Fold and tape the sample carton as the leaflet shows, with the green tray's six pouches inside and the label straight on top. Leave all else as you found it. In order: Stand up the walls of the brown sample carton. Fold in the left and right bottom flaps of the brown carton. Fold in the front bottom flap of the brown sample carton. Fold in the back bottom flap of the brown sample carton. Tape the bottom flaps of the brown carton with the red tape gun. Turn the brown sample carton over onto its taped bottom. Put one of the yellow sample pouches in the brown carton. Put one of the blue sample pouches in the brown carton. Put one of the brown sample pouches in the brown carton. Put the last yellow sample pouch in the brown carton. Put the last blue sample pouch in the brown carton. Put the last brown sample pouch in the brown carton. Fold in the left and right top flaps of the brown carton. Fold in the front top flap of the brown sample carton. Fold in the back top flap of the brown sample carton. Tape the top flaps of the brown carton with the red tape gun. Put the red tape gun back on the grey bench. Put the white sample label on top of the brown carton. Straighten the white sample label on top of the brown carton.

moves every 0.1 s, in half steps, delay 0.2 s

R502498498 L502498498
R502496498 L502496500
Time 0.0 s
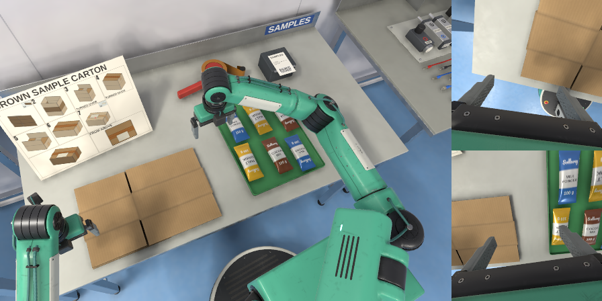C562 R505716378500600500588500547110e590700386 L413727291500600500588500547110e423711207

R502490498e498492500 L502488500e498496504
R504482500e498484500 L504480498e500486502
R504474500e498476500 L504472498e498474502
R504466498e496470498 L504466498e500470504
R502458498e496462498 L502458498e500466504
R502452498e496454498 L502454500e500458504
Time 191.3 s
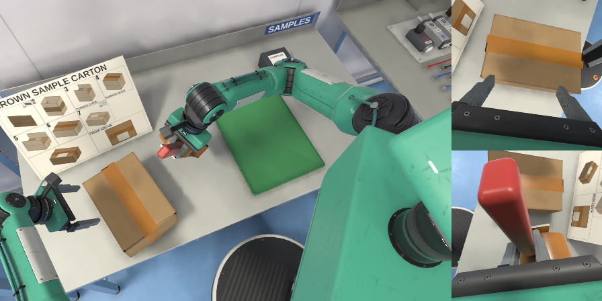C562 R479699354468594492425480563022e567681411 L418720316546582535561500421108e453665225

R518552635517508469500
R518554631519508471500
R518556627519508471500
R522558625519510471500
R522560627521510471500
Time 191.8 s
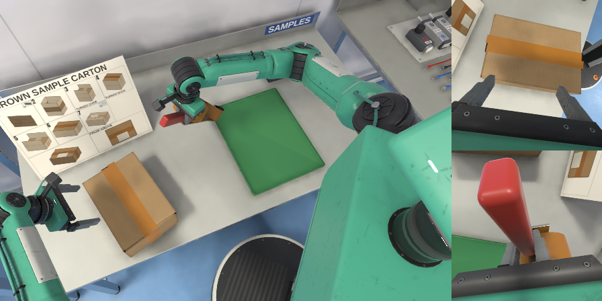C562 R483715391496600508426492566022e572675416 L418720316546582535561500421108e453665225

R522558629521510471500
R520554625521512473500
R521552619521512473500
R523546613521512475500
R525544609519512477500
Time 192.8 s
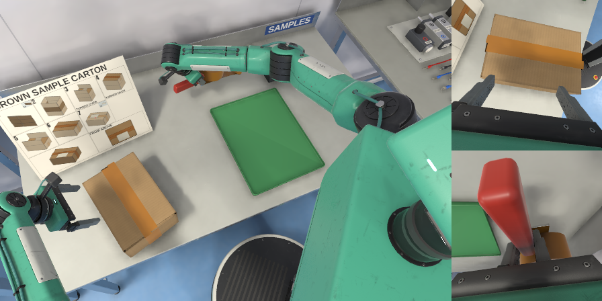C562 R495744453544584531439502580022e559674412 L418721316546582535561500421108e453665225

R502546510
R496544494504500498500
R498534492
R498522494
R500512494
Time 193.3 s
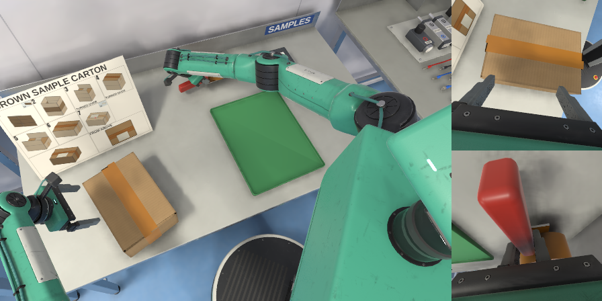C562 R498757463551579534444501583022e548678405 L418721316546582535561500421108e453665224

R500502494
R500498494
hold
hold
hold
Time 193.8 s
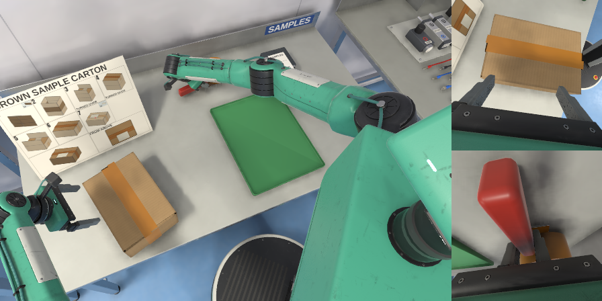C562 R498762462551579534444500583022e545679402 L418720316546582535561500421108e453665225

hold
hold
R502492496
R504492494 L502496494
R504492494502500498500
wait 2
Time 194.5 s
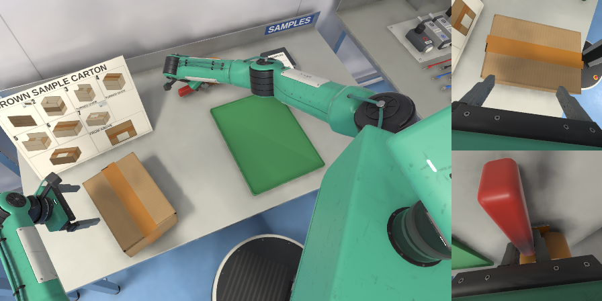C562 R498762462551579534444500583022e545680402 L418720315546582535561500421108e453665224

hold
R502496496502500498500
R502500498500500498528
R502500496
R504500496502500500500
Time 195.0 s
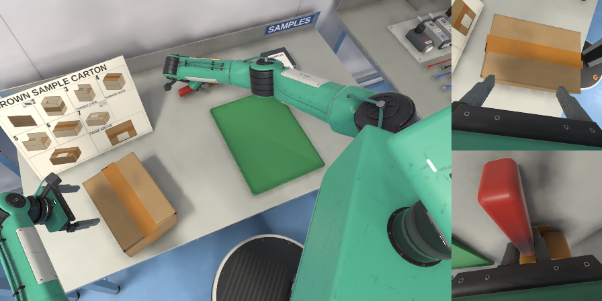C562 R498762462551579534444500583022e545680402 L418720315546582535561500421108e453665224

hold
hold
hold
R500492494500500500508 L502498496
R496472492
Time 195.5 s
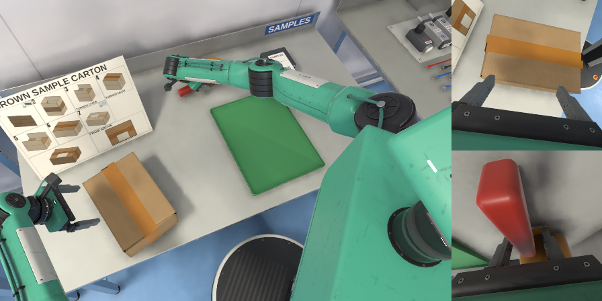C562 R498762462551579535444500583050e544680401 L418720315546582535561500421108e453665224

R490448490500500500509
R485428485
R479414483e503466522
R475408479
R473410477
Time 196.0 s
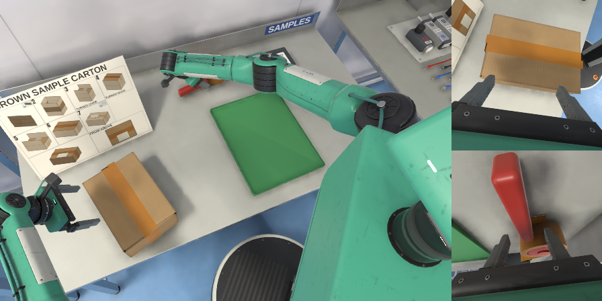C562 R495753460551579535444500583060e548677405 L418720315546582535561500421108e453665224

R483444483
R496480494500500500505
hold
R502498498500500500497
hold
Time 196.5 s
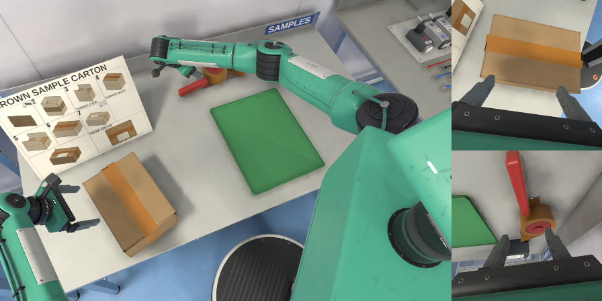C562 R490736457551579535443500582065e549671410 L418720315546582535561500421108e453665224

hold
hold
B496501496
B485503485
B471507471
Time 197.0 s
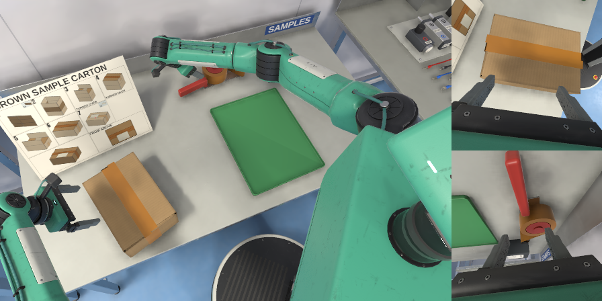C562 R490736457551579535443500583062e549671410 L418720315546582535561500421108e453665224

B458510459
B450512451
B447513448
B451512451
B459510459
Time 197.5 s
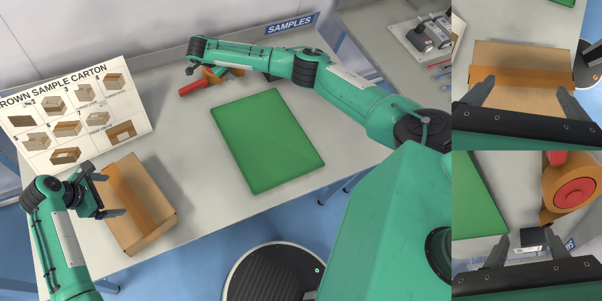C562 R535736456555579527456500590062e592670399 L444720325550582528550500413108e467665230

B472507472
B487503486
R496500500
hold
hold
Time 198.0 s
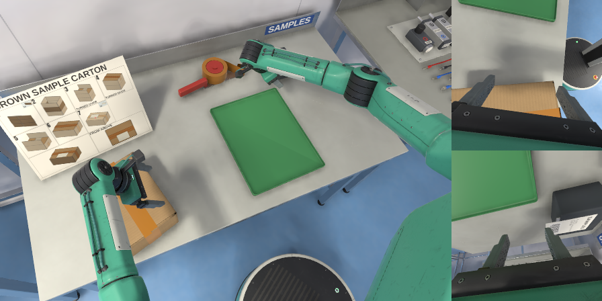C562 R568736450558579521466500594062e612671390 L464720331553582523540500408108e475665235

hold
hold
hold
hold
hold
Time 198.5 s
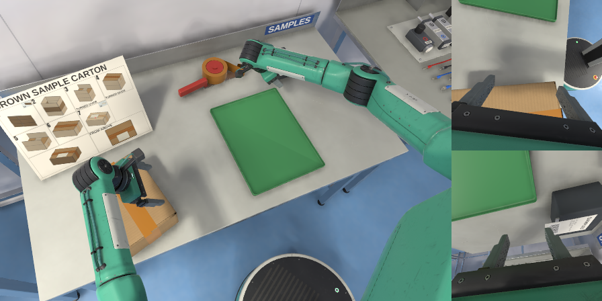C562 R568736451558579521466500594062e614671391 L464720331553582523540500408108e475665234

hold
R510498498513494513495
R522502501527486525488
R534504504534482534500
R536506504538480540493
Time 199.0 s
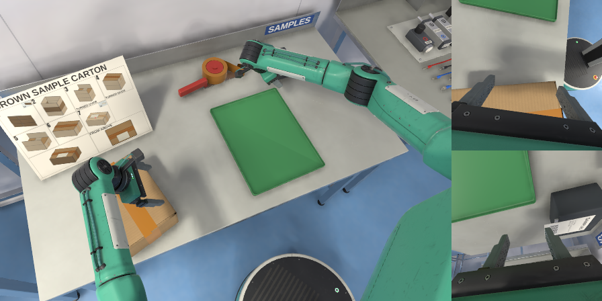C562 R569737451552580528463492592052e625671392 L463721331553582523540499408108e475665234

R538506508544478544500
R540506510548476546492
R542504510550476548500
R546500508550476550493
R540498508548476548500
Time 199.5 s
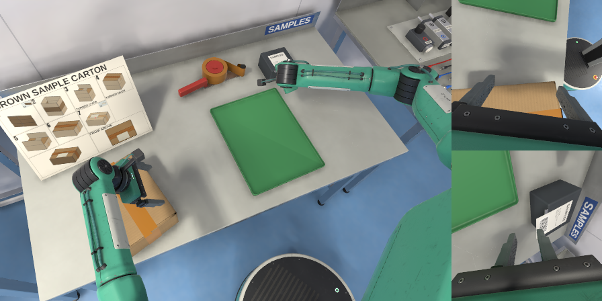C562 R579739454511573567459442570035e661668391 L464720331553582523540500408108e475665234

R532496509546478544500
R522496509540480538500
R514496509536484534500
R508496508533486530500e503524488
R502498504527488525503
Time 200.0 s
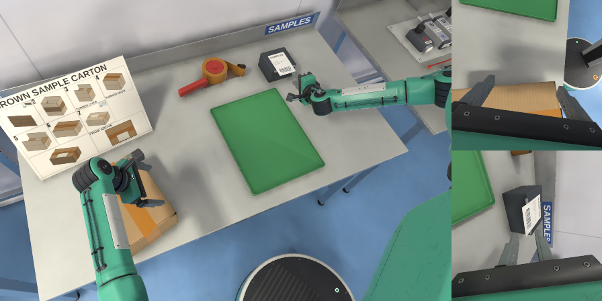C562 R587739456474540588478409535028e676665387 L464720331553582523540500408108e475665235

R498496502515494515500
R500496498506498504497
hold
R500496496
hold
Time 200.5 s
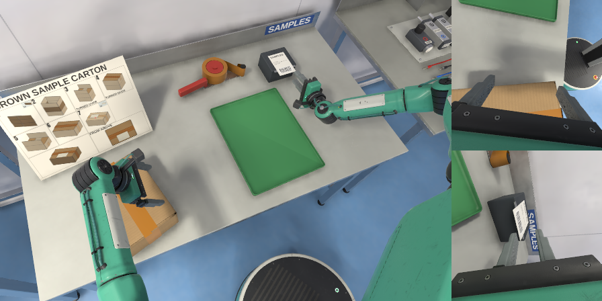C562 R588739458462517591493402516026e677669384 L464720331553582523540500408108e475665235

hold
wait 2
R498512508
R493528520
R489528526
R489518528
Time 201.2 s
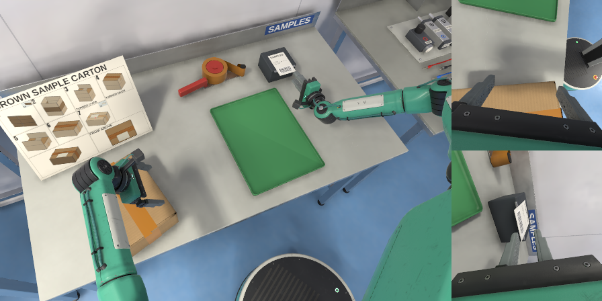C562 R587742460462517591493401516026e674672384 L464720331553582523540500408108e475665235

R487510529
R487502529
R489500526
R493500520
R496500510
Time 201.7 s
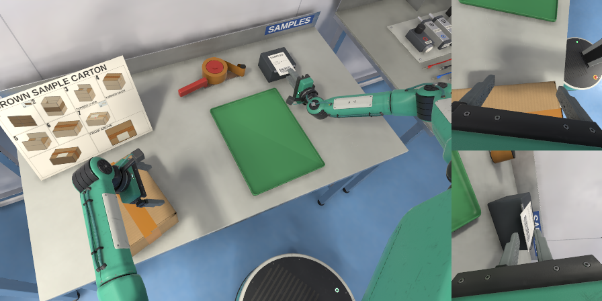C562 R583745469462517591493401516026e668677384 L464720331553582523540500408108e475665235

hold
hold
R502496496500500500474
hold
hold
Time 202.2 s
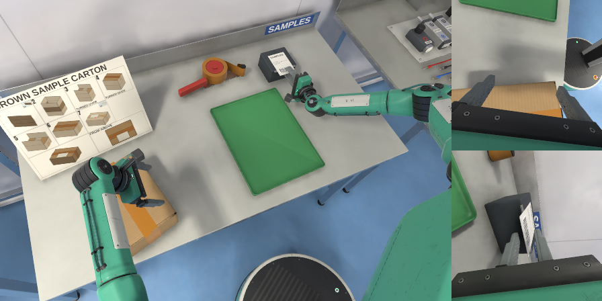C562 R583746471462517591493402516023e667678384 L464720331553582523540500408108e475665234

R500496498
hold
hold
R500502498498500500500
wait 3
R502494496 L492494496500498502500
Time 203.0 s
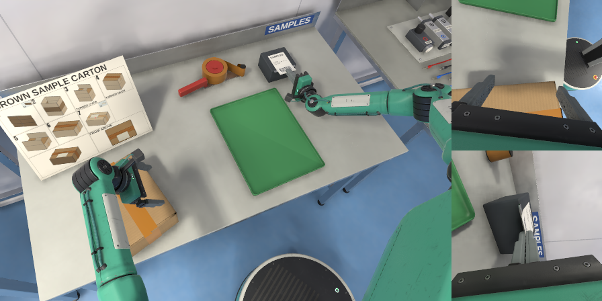C562 R583745471462517591494401515000e667678384 L464720331553582523540500408108e475665235

R502484494 L484490495502496502492
R507468488 L480488495502496504500
R509456482 L478488493502494504492
R509442480 L476488493502494504500
R501436480498500502500 L476490493502494504491
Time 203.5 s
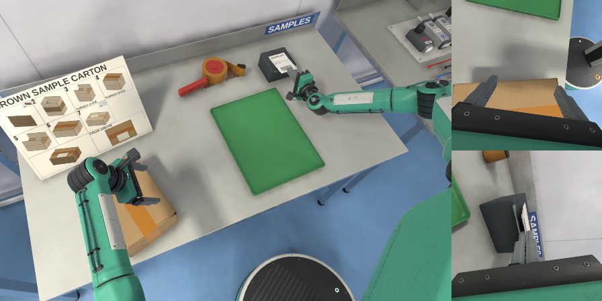C562 R583741469462518591493402516000e670675384 L460719331551583524542501409092e474664234

R479436477486504503500 L476488495500494504500
R453440468474508505500 L474486497500492506491
R430448455472508505500e479482517 L474486497502492506500
R416454446478506503500 L474486495502492504492
R409456436484502503500 L470484495502492506500
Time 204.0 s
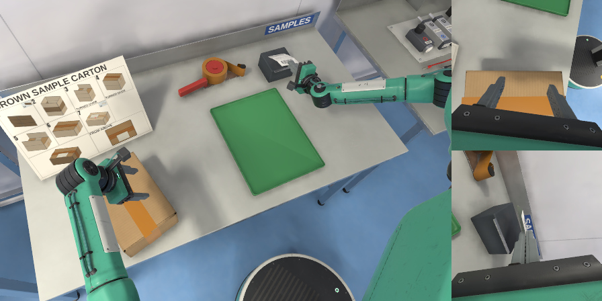C562 R575724461465531589497405532000e674664388 L453716330544585529549504413074e473662232

R407456428488500503500 L468484495500490508491
R407458426490500504500 L470482493500490506500
R405464426492500504500e430536505 L470482491500490506491
R395466421494498504500e416540504 L468482493500490508500
R390464415496498504500e406544498 L470482497500488508491
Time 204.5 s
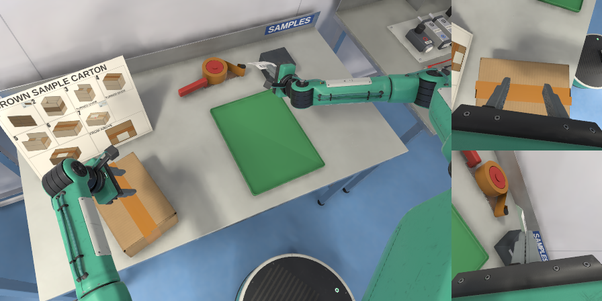C562 R553715445465540585500410543000e664669390 L445712329538587532555506417048e472659231

R394468413498498504500e400546491 L472478501500488508500
R396472413498496504500e396542487 L474476503498488510492
R392476409500496502500e389540481 L476476505496486510500
R386476407502496502500e379536472 L480476509493486512491
R384478401502496504500e376532464 L487480513491486514500
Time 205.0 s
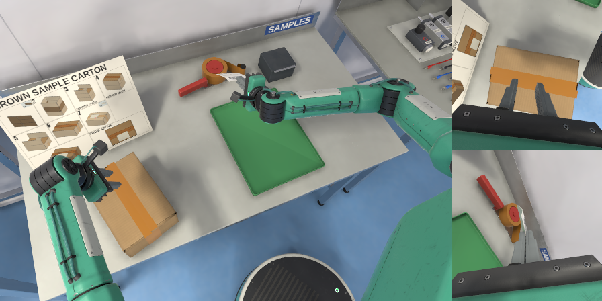C562 R523707422462542582502411546000e640680389 L437707330527590534564510423031e470655230

R389482395502494504500e380526458 L499486516489488514491
R395482391506494502500e382520453 L511494517487492513500
R397482389508494502500e384514445 L519500515487496511494
R399488393508492502500e389510439 L524504511488500509500
R399494395508492502500e395504435 L526506509488502509495
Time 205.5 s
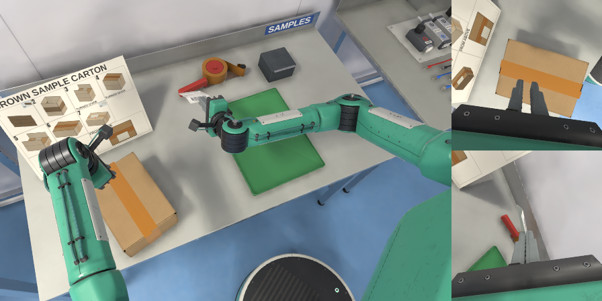C562 R490702391457538582502409542000e602688375 L436704335512596526570510429004e471650236

R401498393510492502500e397500429 L526508505488502507500
R407502390512490503500e405498424 L528508501488504507500
R421506384514490501500e418500420 L528510499488504507500
R435512381516490501500e430500421 L528512499490504506500
R447522385518488501500e442502421 L526512499490506506500
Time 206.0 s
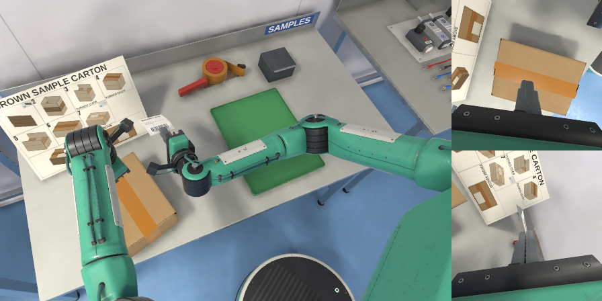C562 R463702361450528582500406533000e575689356 L442707336505599514567507427000e472648241

R457530392520488501500e454504422 L522512497488508505500
R481540401520488499500e469512433 L520510495488506503500
R498546406520488499500e484518445 L524510497492506504500
R514546417520488499500 L524514499492506504500
R523550431518488499500 L516506501494504504500
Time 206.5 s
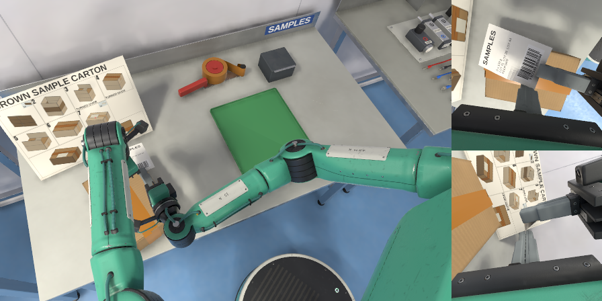C562 R454711336443515581497401516001e566690340 L447710335502600505563502423000e473648243

R521536445508490498500 L511492513500502502500
R513510489 L506496500
L504498498500500500500
R502498500500500500500 L502498500
hold
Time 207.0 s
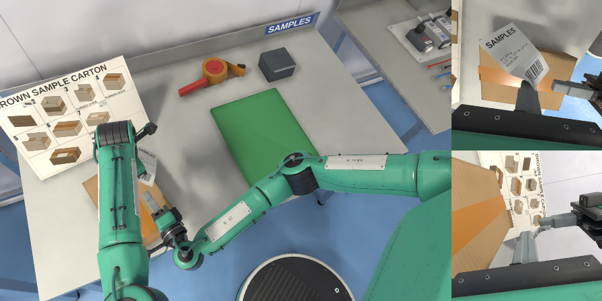C562 R457718324439507579496400505000e566695332 L450712335500600500561500421000e474649245

R502496500
hold
hold
hold
hold
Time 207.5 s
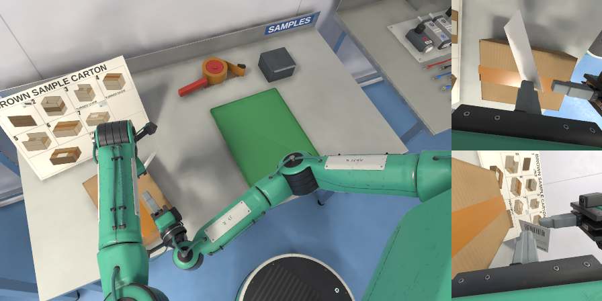C562 R457718324439506579496400505000e566695332 L450712335500600500561500421000e474649245

hold
hold
hold
hold
hold
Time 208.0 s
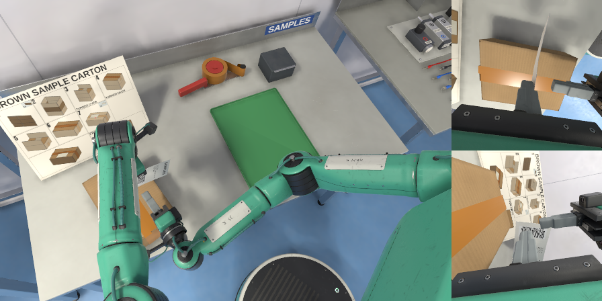C562 R457718324439506579496400505000e566695332 L449712335500600500561500421000e474649245

hold
hold
hold
hold
hold
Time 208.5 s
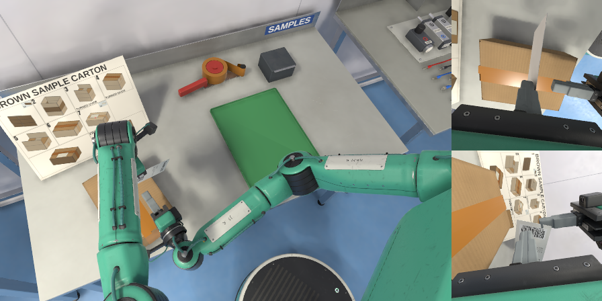C562 R457718324439506579496400505000e566695332 L449712335500600500561500421000e474649245

hold
hold
hold
hold
hold
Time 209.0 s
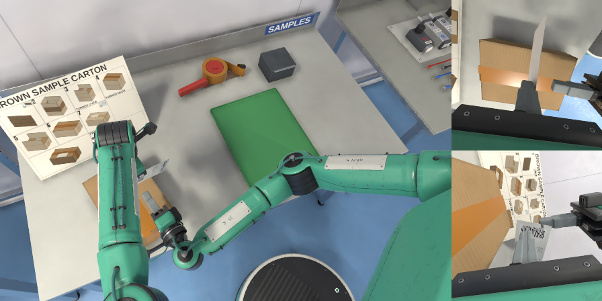C562 R457718324439506579496400505000e566695332 L449712335500600500561500421000e474649245

hold
hold
hold
R528476499508490492514
R556456501519476487510
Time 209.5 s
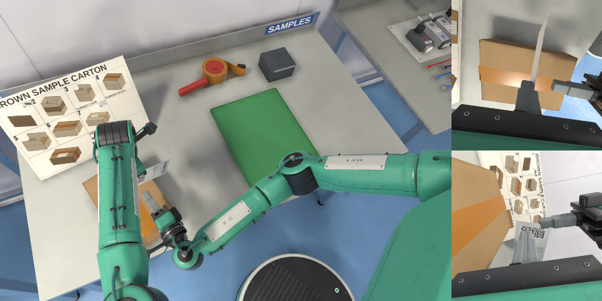C562 R457718324439506579496400505000e566695332 L449712335500600500561500421000e474649245

R571454515531464485500
R575462529541454486507
R570482541551448488500e580444642
R562502547556444493506e580428630
R554518553560440499500e579422614
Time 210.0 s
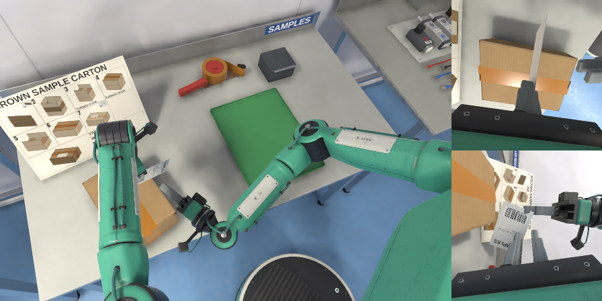C562 R474710329415495553488405471017e583688364 L450712335500600500561500421000e474649245

R548530554560438503507e570424591
R540538554564438505500e547428566
R530542551566438509506e518434543
R520542547564442511500
R510540545563448513500e482472503
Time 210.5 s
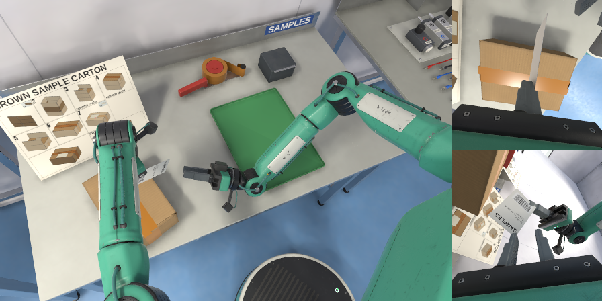C562 R485718343403478491521437425036e598669386 L450712335500600500561500421000e474649245

R498532542561456515500e476494491
R486526535557464517500e461506478
R467508523551472520500e449510468
R455494512543482520500e454516466
R470492503525492513500e471514477
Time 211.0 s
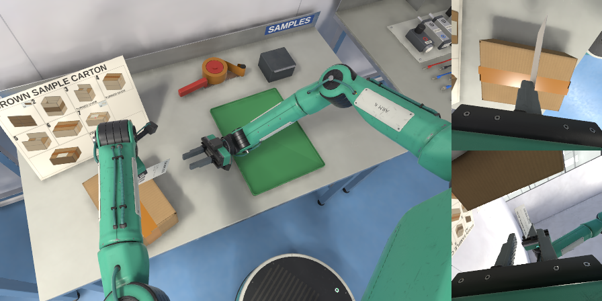C562 R484726354417482447556484419036e593666385 L450712335500600500561500421000e474649245

hold
hold
hold
hold
hold
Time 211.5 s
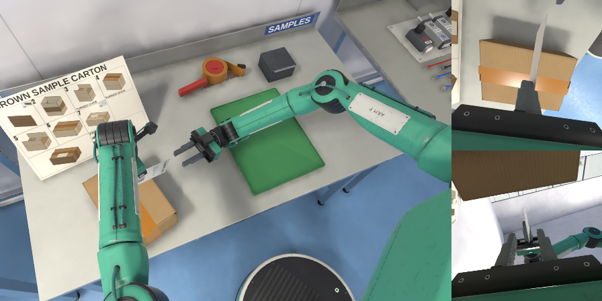C562 R479725355422484439561501421036e587667381 L450712335500600500561500421000e474649245

R500500498
R500500500
hold
hold
hold
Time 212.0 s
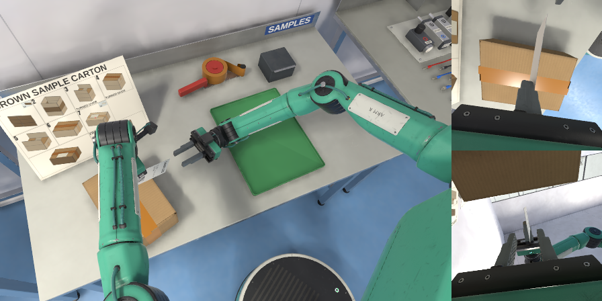C562 R478725355422484439561501421036e587667381 L450712335500600500561500421000e474649245

hold
R487492483
R471488471
R466488466
R469492473500500500496
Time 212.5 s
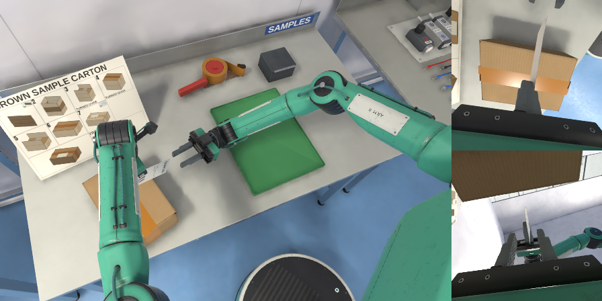C562 R475724352422484439561501421036e585667379 L450712335500600500561500421000e474649245

R475494479
R481494481502500500488
R489492487
R494492494500500500500
hold
